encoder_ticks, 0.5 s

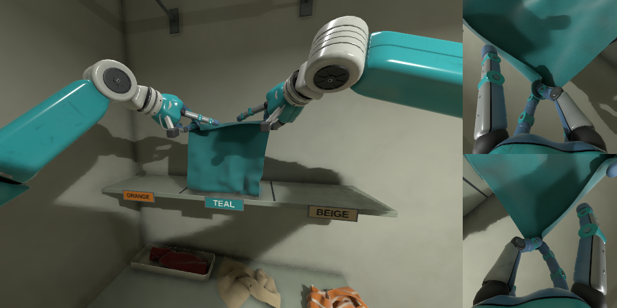R joints 69 42 -52 112 20 -73 67, 597 -96 1369, 93 22 -31, 30 7 95, 0, tips 0 -4 121, 75 0 122, 0 4 121, -75 0 122. L joints 49 21 -12 98 38 -64 4, 636 108 1357, 78 -54 -31, -26 17 -95, 0, tips 0 2 123, 83 0 119, 0 -5 127, -75 0 122. Torso joints 678. Base. Head 0 8. Camera 169 0 1333, 99 0 -14, 0 -100 0
2838,2530,1452,3321,2273,1214,2810,0,0,-4,121,75,0,122,0,4,121,-75,0,122,2608,2286,1907,3164,2479,1323,2099,0,0,2,123,83,0,119,0,-5,127,-75,0,122,678,0,0,2048,2048,2139

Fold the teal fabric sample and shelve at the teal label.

2826,2510,1424,3250,2253,1256,2816,0,0,19,101,75,0,122,0,-28,89,-75,0,122,2611,2264,1888,3084,2450,1373,2082,0,0,-28,97,84,0,118,0,41,82,-75,0,122,678,0,0,2048,2048,2140
